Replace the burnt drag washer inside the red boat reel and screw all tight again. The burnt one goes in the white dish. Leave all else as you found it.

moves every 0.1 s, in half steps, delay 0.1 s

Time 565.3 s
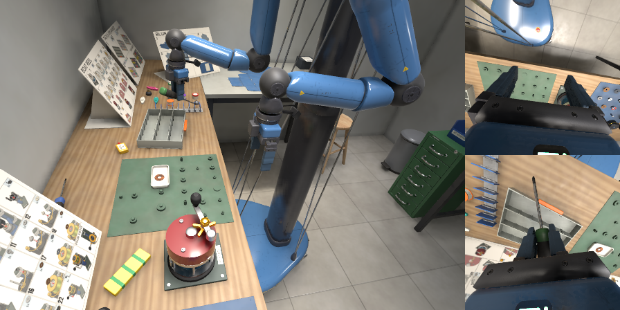C538 R453625501500600500567500426027e532578505 L531618399500600500521500402094e611556401

B500479500
B500485500
B500492500
hold
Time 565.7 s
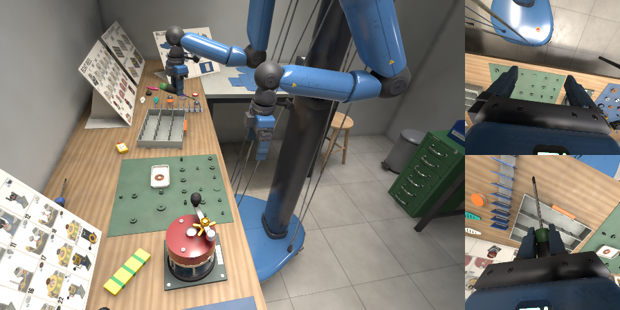C538 R451625510500600500567500426027e530578514 L529618408500600500521500402094e609556411

hold
R498502517503524498500
R495508542505550493500
R493514562504566492500
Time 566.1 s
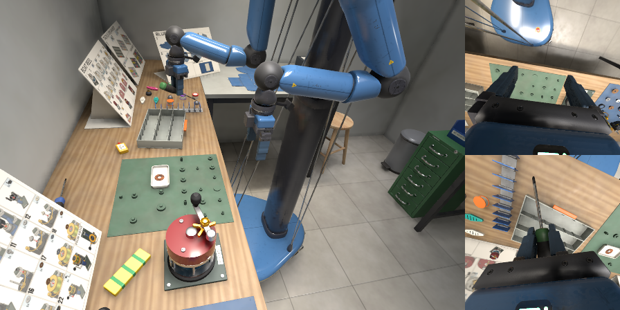C538 R450625512500600501562500421027e529578515 L529618408500600500521500402094e609556412

R492516573504578489500
R490516574504584489500
R493516572501584489500
R495514571501584489500
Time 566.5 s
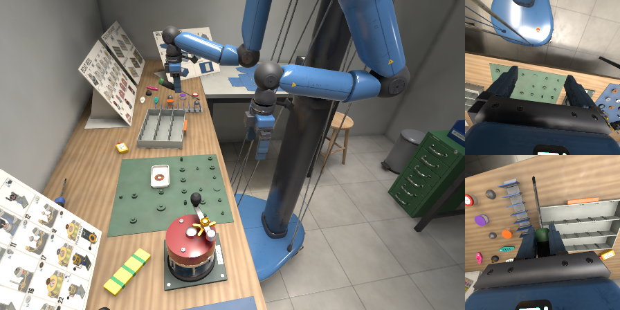C538 R448628527509600500509500400027e522578515 L529618409500600500521500402094e609556412

R492514570498584488500
R490516572497584490500
R490516574495584491500
R490516574494584492500
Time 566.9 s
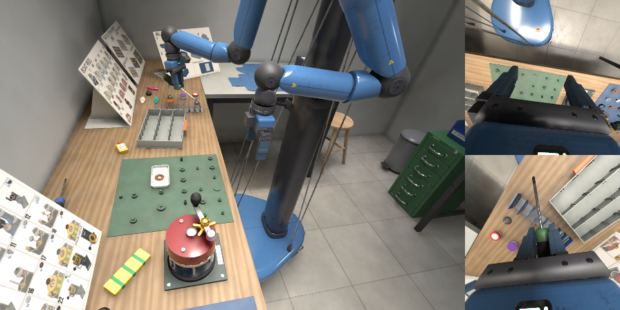C538 R447632542515598490447500415027e513577520 L529618408500600500521500402094e609556412

R492514573492584493500
R493514572491584495500
R493514572490582497500
R493514572490584500500
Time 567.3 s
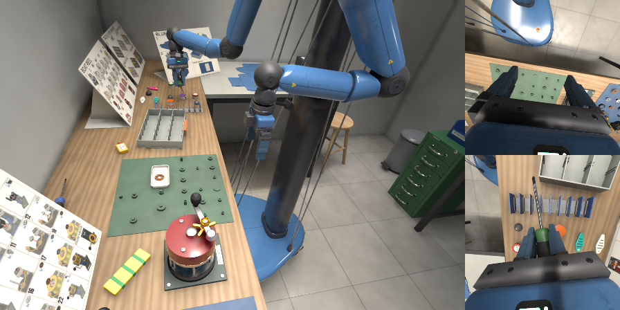C538 R445636559510596475407500464027e505574529 L529618409500600500521500402094e609556412

R492516573490584500500
R492516573490584500500
R492514573491584505500
R493516572492584506500
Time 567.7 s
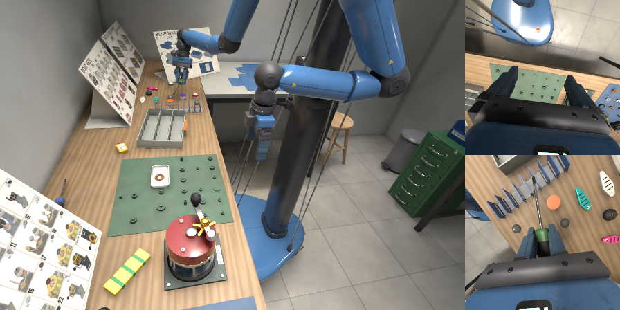C538 R443640577488593466407500536027e504572540 L529618409500600500521500402094e609556412

R490516572492584506500
R490516572492584509500
R492518570496582511500
R495536561497570510500
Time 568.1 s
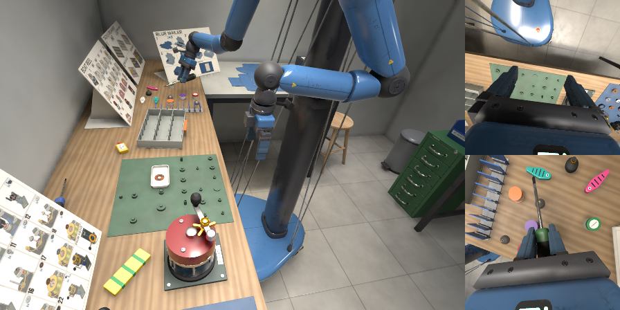C538 R441644593463590476447501585027e507571543 L529618409500600500521500402094e609556412

R495556545498554507500
R496562524501530504500
R498554507
R502540499
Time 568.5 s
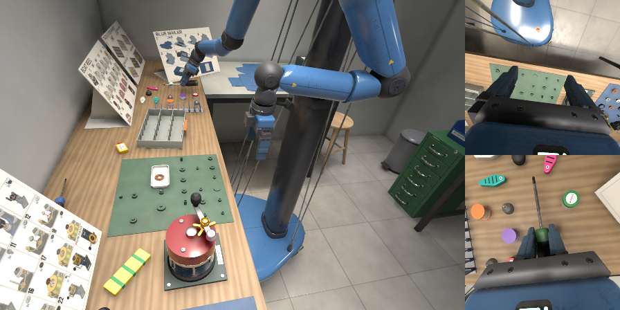C538 R440654601453588489478501597027e506570546 L529618408500600500521500402094e609556412

R499524498
R500516497
R502512499
hold
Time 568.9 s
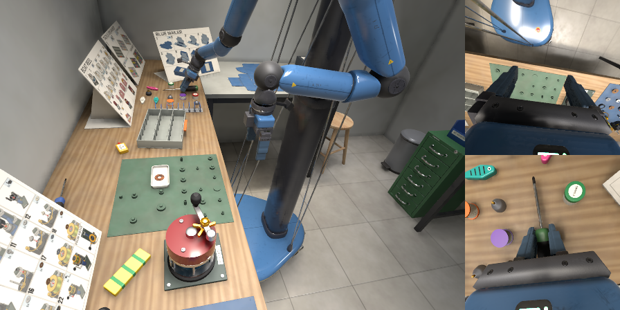C538 R440661601453588490478500597027e504568550 L529618408500600500521500402094e609556412

R500502500
hold
hold
R500498500500500500518
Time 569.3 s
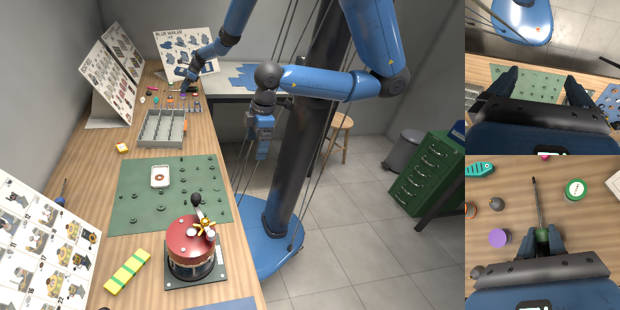C538 R440662601453588489477500597027e504568550 L529618409500600500521500402094e609556412

hold
hold
hold
hold
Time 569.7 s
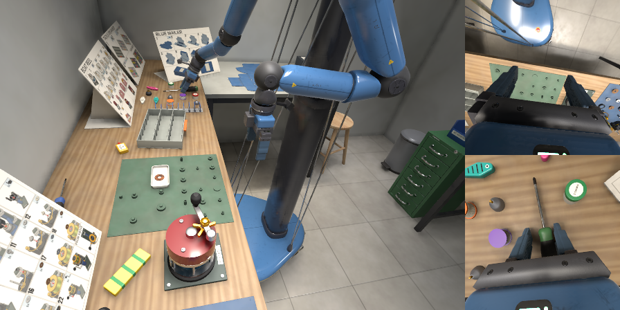C538 R440662601453588490477500597045e504568550 L529618408500600500521500402094e609556412

hold
R500480500
R502456499
R507432499
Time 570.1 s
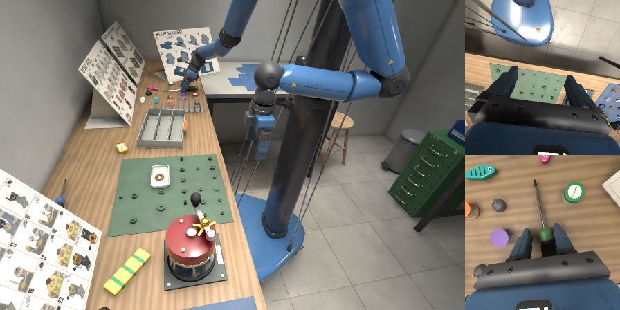C538 R440659601453588489477500597045e504568549 L529618409500600500521500402094e609556412

R514416502
R525414506
R531422506
R528442506
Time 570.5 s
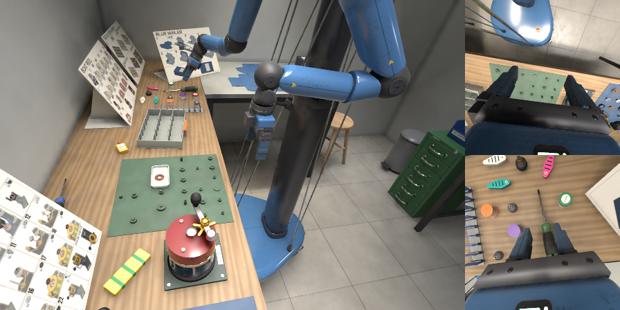C538 R444641602453588490478499597045e510573541 L529618408500600500521500402094e609556411

R517464505
R507484502499500498500
hold
R500498500
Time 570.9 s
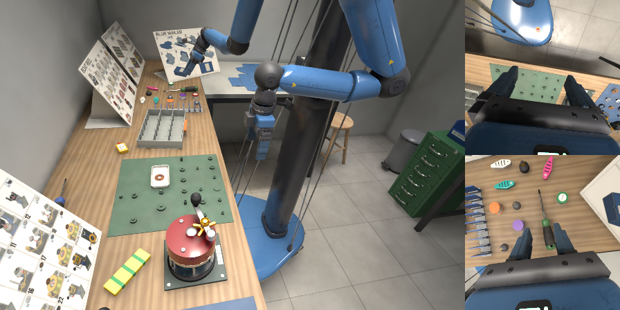C538 R447634603454588490478500597045e513574539 L529618408500600500521500402094e609556412

hold
hold
hold
hold
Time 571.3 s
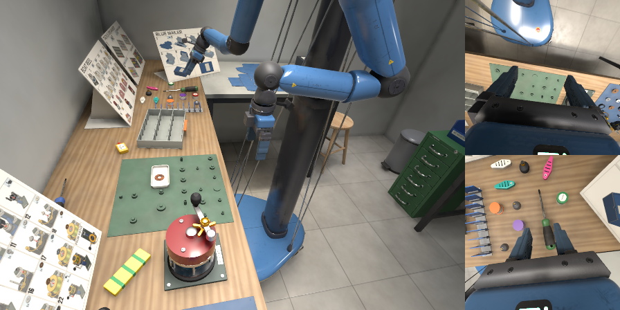C538 R447634603454588489478500597045e513574539 L529618408500600500521500402094e609556412

hold
hold
hold
hold
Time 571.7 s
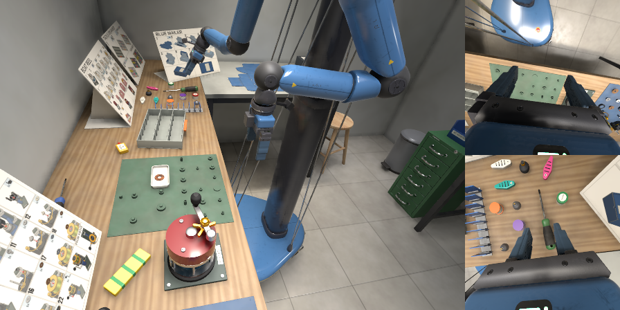C538 R447634603454588489478500597045e513574539 L529618408500600500521500402094e609556412

done
